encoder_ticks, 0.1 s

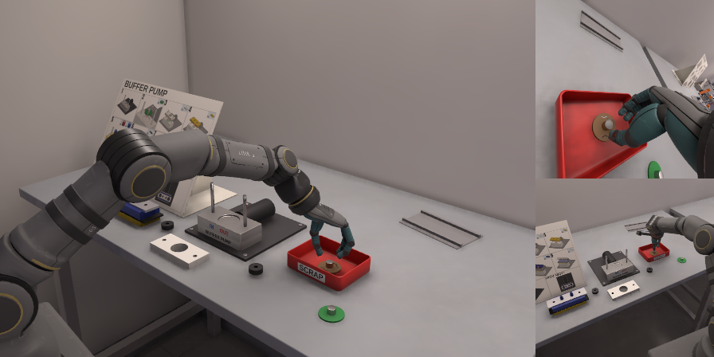R joints 19 46 25 70 -57 49 72, 648 -96 898, 1 0 -100, 71 -70 0, 27, tips 12 20 105, 18 59 105, 4 59 105. Torso joints 488. Base. Camera -79 -747 1459, 60 70 -38, 76 -65 0
2262,2570,2333,2840,1399,2610,2863,27,12,20,105,18,59,105,4,59,105,488,0,0,2048

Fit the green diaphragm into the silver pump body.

2406,2466,2397,2984,1454,2497,2680,27,12,20,105,17,59,105,4,60,105,488,0,0,2048
